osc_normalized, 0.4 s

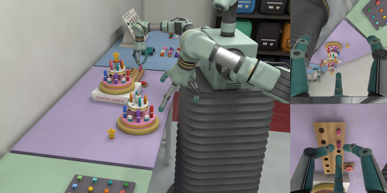R 371 -685 93, -1 0 -100, -69 72 1, 25, tips 0 -21 146, 18 11 146, -18 11 147. L 323 379 342, 17 -39 -91, 61 76 -21, 142, tips 0 82 147, 71 -41 147, -71 -41 147. Base. Camera 511 1413 831, -8 -90 -43, -100 8 1

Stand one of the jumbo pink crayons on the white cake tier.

[0.004, 0.015, 0.004, 0.000, 0.000, 0.000, 0.64, 0.000, 0.000, 0.000, 0.000, 0.000, 0.000, 0.000, 0.000, 0.000, 0.000, 0.000, 0.000, 0.000, 0.000, 0.000, -1.00, 0.000, 0.000, 0.000, 0.000, 0.000, 0.000, 0.000, 0.000, 0.000, 0.000, 0.000, 0.000]
